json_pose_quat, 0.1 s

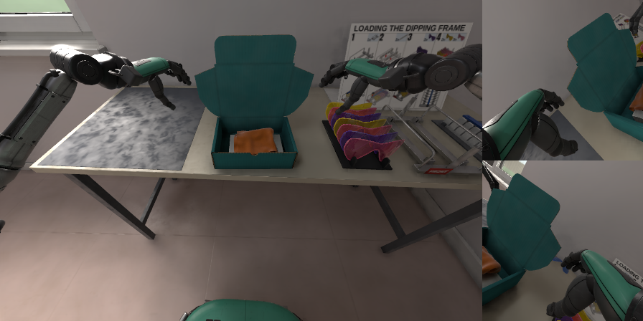R 650 -217 161, 38 25 -89, 81 37 45, 78, tips 15 -1 124, 21 90 125, 4 94 125, -13 96 122, -28 97 106. L 654 216 160, 39 -24 -89, -81 37 -45, 75, tips 16 -4 124, 21 -92 126, 4 -95 125, -12 -95 121, -28 -96 106. Base. Head 3 34. Camera 192 5 391, 67 5 -74, 6 -100 -1
{"right": {"position": [0.650, -0.217, 0.161], "rotation": [0.097, 0.517, 0.823, 0.213], "gripper": 0.078, "thumb": [0.015, -0.001, 0.124], "index": [0.021, 0.090, 0.125], "middle": [0.004, 0.094, 0.125], "ring": [-0.013, 0.096, 0.122], "little": [-0.028, 0.097, 0.106]}, "left": {"position": [0.654, 0.216, 0.160], "rotation": [0.101, -0.521, 0.821, -0.212], "gripper": 0.075, "thumb": [0.016, -0.004, 0.124], "index": [0.021, -0.092, 0.126], "middle": [0.004, -0.095, 0.125], "ring": [-0.012, -0.095, 0.121], "little": [-0.028, -0.096, 0.106]}, "base": [0.000, 0.000, 0.000], "head": [0.058, 0.594]}

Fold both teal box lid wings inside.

{"right": {"position": [0.656, -0.216, 0.173], "rotation": [0.053, 0.543, 0.814, 0.201], "gripper": 0.071, "thumb": [0.015, 0.003, 0.124], "index": [0.021, 0.088, 0.125], "middle": [0.004, 0.091, 0.125], "ring": [-0.013, 0.091, 0.122], "little": [-0.028, 0.091, 0.108]}, "left": {"position": [0.658, 0.211, 0.174], "rotation": [0.055, -0.550, 0.809, -0.200], "gripper": 0.071, "thumb": [0.015, -0.005, 0.124], "index": [0.021, -0.090, 0.126], "middle": [0.004, -0.090, 0.125], "ring": [-0.012, -0.090, 0.121], "little": [-0.027, -0.090, 0.109]}, "head": [0.060, 0.593]}
